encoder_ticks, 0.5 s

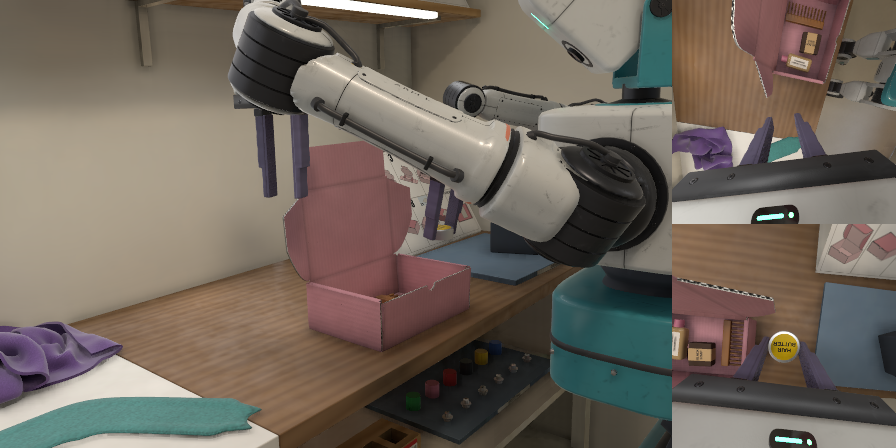R joints 96 45 -80 107 87 -97 65, 488 -201 119, 22 -2 -98, -7 -100 0, 54. L joints 123 33 -97 77 114 -107 -26, 491 204 256, 0 0 -100, -95 -32 0, 39. Torso joints 310. Base. Camera -168 806 380, 67 -72 -20, -74 -67 -4
3146,2563,1136,3261,3038,940,2785,54,3447,2426,943,2923,3350,833,1753,39,310,0,0,2048

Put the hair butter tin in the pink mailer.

3167,2385,1123,3197,3039,939,2874,49,3451,2422,945,2915,3352,827,1750,39,305,0,0,2048
